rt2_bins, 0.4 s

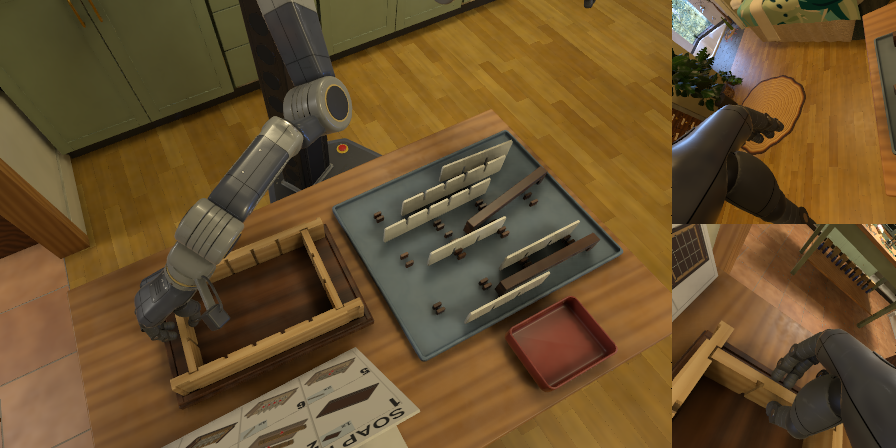R 240 -739 74, 0 -2 -100, -56 -83 2, 21, tips 15 29 124, 24 65 126, 6 65 126, -10 40 66, -22 40 58. L 493 113 266, 0 0 -100, -100 0 0, 96, tips 15 12 123, 21 -106 124, 4 -106 125, -13 -107 122, -28 -104 102. Base. Camera 603 -761 759, -32 40 -86, 83 55 -5

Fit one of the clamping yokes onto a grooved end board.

0 133 135 152 128 128 134 189 128 126 128 128 130 127 128 130 127 128 128 128 128 127 129 128 128 128 128 128 128 0 128 128 128 128 128 128 128 128 128 128 128 128 128 128 128 128 128 128
